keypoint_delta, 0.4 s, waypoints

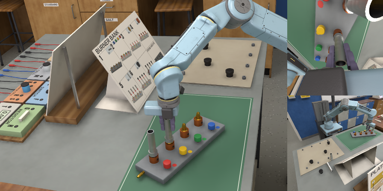R 5 749 1028, 0 100 0, -98 0 22, 20. Base. Camera 860, -6 52 85, 99 11 0

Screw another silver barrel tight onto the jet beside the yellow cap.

R499499497488500493514500507
